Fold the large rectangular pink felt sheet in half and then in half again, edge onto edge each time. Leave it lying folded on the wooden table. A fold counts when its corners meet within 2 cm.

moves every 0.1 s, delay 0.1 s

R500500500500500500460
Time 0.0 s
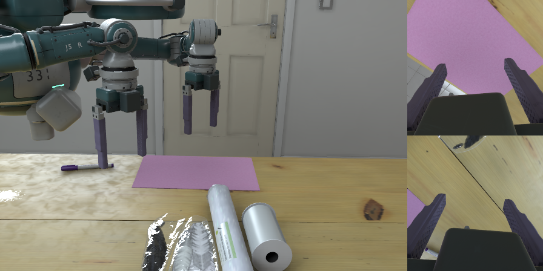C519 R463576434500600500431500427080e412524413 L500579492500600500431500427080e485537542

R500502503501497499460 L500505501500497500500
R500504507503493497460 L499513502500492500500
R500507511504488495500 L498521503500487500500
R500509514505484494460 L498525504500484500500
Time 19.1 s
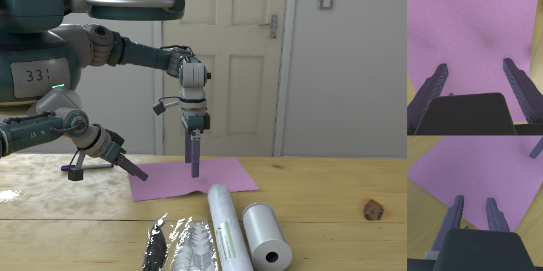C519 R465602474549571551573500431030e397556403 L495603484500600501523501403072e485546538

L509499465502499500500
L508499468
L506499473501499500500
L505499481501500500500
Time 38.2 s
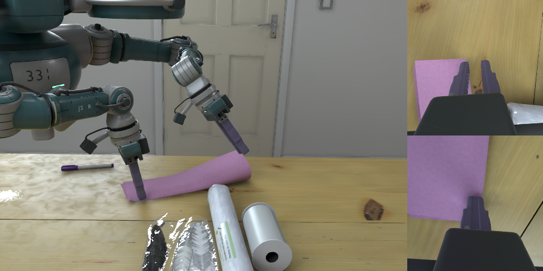C519 R468609458519598508537500407000e413547418 L527588481559581493529471409016e486538540

hold
hold
L499504502502500503484
L498509503504499507500
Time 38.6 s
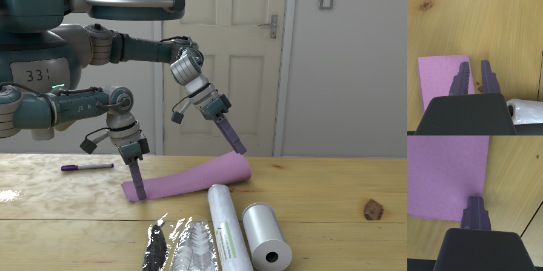C519 R468609458519598508538500407000e413547418 L526589481557582496529474408016e486538539

L498516504507498511500
L497522504509497513500
L498528503510497514500
L498531501509498513500
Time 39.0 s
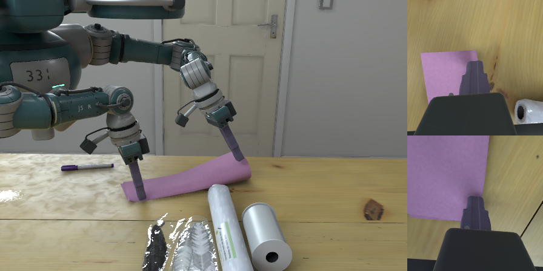C519 R468609458519598508537500407000e413547418 L525595482545589505535488407000e487540535

L500530499506499509500
L500527497503499505500
L501522496
L501517497
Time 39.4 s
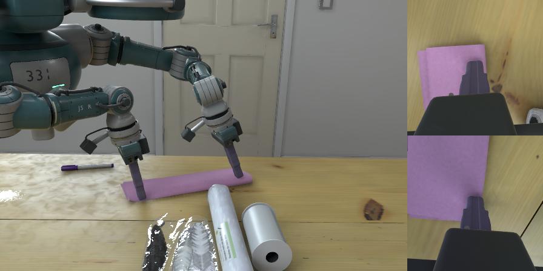C519 R468609458519598508537500407000e413547418 L525606481535593513537499407000e488544527

L500510498
hold
hold
R499503500 L499502500
R499495500 L499494500
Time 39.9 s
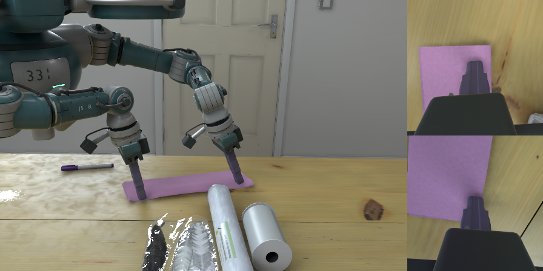C519 R468609458519598508538500407000e413547418 L526609481535593513537499407000e488545525

R499486500 L499484500
R500478500 L500476500
R501476500 L501473500
R501478500 L501476500
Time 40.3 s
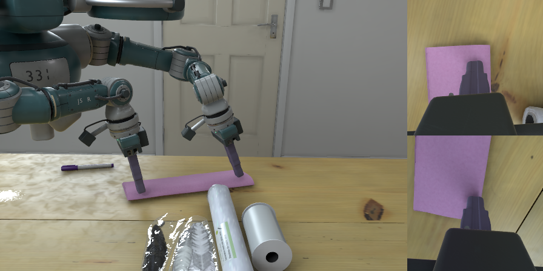C519 R468603458519598508538500407000e413545418 L525602481535593513537499407000e488544526

R500483500 L500480500
R500489500 L499488500
hold
hold
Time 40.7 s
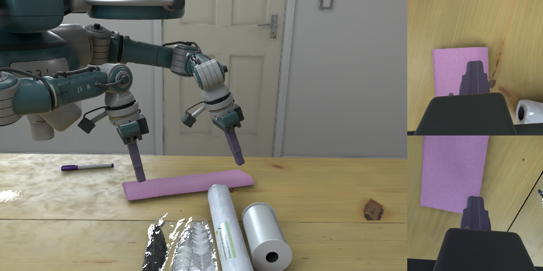C519 R468597458519598508537500407000e414542417 L525596481535593513537499407000e489541526

hold
R492500491501498500540 L497500500502505502540
R483500480501496499540 L493500500503510504540
R474499468501494499540e474499463 L489500498504515506540
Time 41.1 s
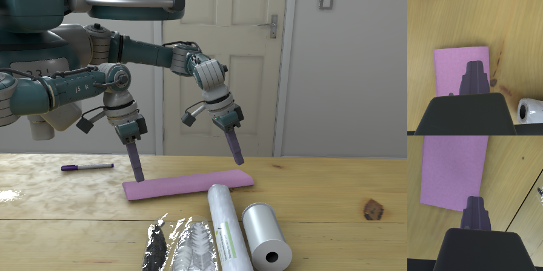C519 R466597456519598509539500408000e413542416 L525596481534593513534501406000e489541526

R469499462501492499540 L487500498504518506540
R467498459501491499540 L486499499505519507540
R466499459501491499540 L485500499505520507540
R466498459501491499540 L485500498504520507540
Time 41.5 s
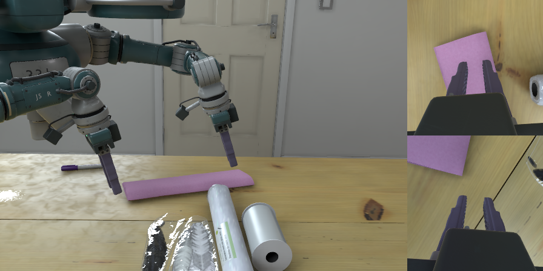C519 R455596442521597512548501412027e401542401 L520595480529595511511508401025e489540528

R466499458501491499540 L486501498504520507540
R466498458502490499539 L486501499504520507540
R466499458501491499500 L486501499503520506533
R467499459501491499500 L486501499503520506500
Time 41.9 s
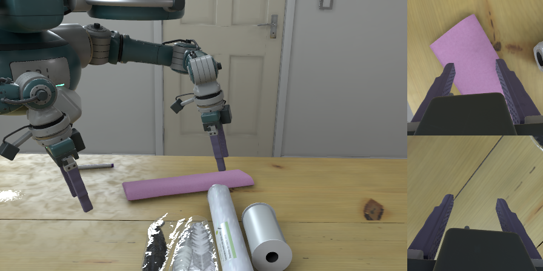C519 R442596426521596517558501419063e383542390 L514596480523597509483513402061e489540528

R468499461501492498500 L486502498503520506500
R471499465501492499500 L486502498503520506500
R474499469501493499500 L486502498502520506500
R480499476500495499500 L486503499501520506500
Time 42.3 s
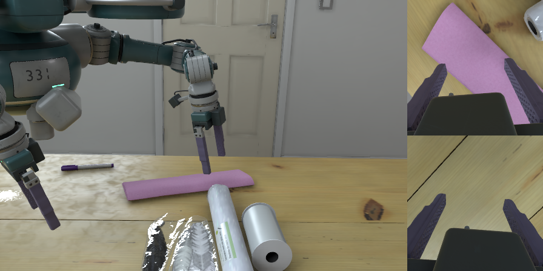C519 R430595411522595520567501426079e364541386 L509596479518598507457514411080e489540529

R485499481500496499500 L486503499501520506500
R491500489 L486504499501520506500
R496500495 L486504499501520506500
R499500499500500500500 L486504499501520506500
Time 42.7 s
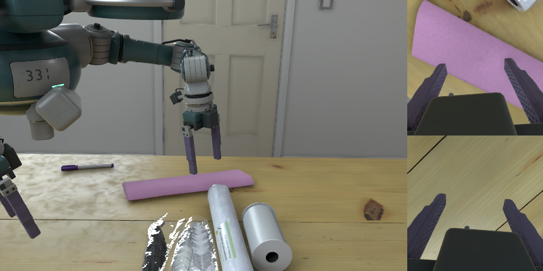C519 R425595405522595522570500429079e356540386 L503597478511599504434511426080e488540531

L486504498500520505500
L486504498500521505500
L486503498500520505500
L487503499499520505500
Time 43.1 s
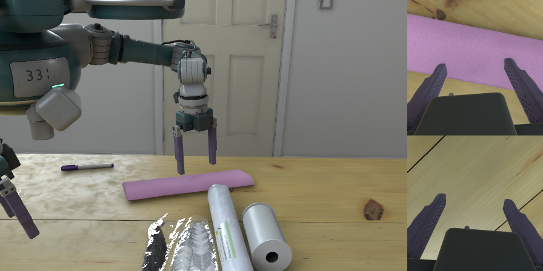C519 R425595405522595522570500429079e356540386 L498599478506600502415506447080e488540532

L488506499499518505500e500497503
L491515500499513503500e499502502
L495523499500507502500e499506500
L498525499
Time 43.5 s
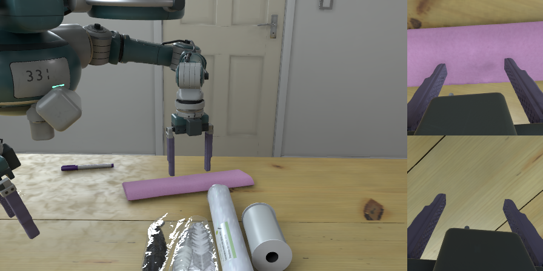C519 R425595405522595522570500429079e356540386 L494603478501600501406501466080e488540532

L499521500500501500500
L500512501
L499505500499499500500
L495502498500496500500
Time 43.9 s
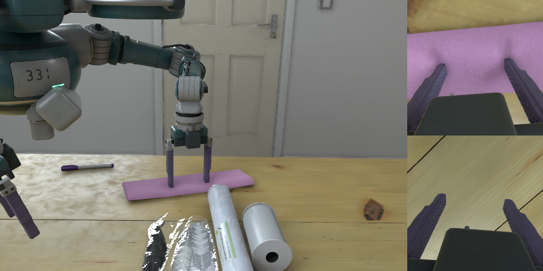C519 R425595405522595522570500429079e356540386 L494609477500600501405500468080e487543532

L489502496500492500500
L482502493500487500500
L476502491500484500500
L473502490500481500500
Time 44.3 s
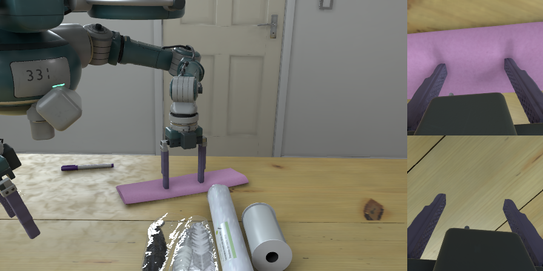C519 R425595405522595522570500429079e356540386 L490609475500600500410500457080e487544531

L472502489500481500500
L473502490500481500500
L474502491501482501500
L477502492501484501500
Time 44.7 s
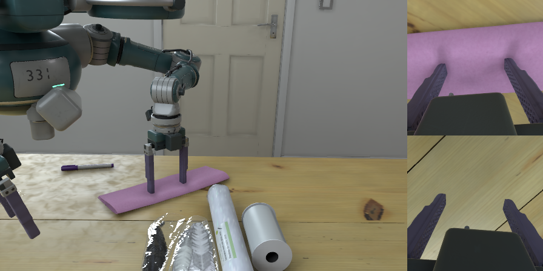C519 R425595405522595522570500429079e356540386 L480609472501600500423500436080e488546527

L481502493501486500500
L484502494500489500500
L486502496500491500500
L491502498500494500500
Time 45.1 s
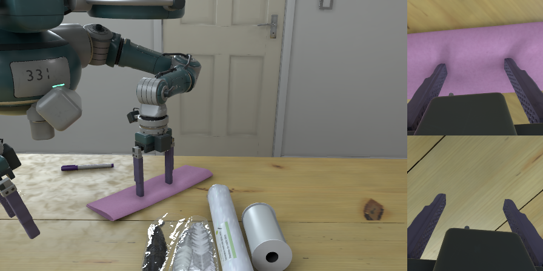C519 R425595405522595522570500429079e356540386 L473609469500600500435500424080e488548523

L495502499
hold
hold
hold
R500498500e499494499 L499500500
